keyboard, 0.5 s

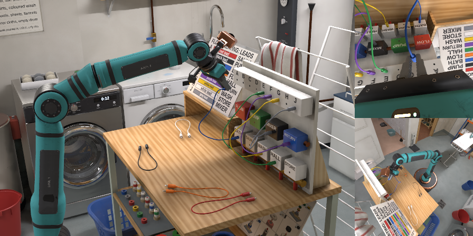R 163 589 1799, 51 79 34, -54 -1 84, 13. Camera 932, -2 37 93, 100 4 0

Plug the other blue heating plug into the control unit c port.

> d48 f8 w12 e4 x13
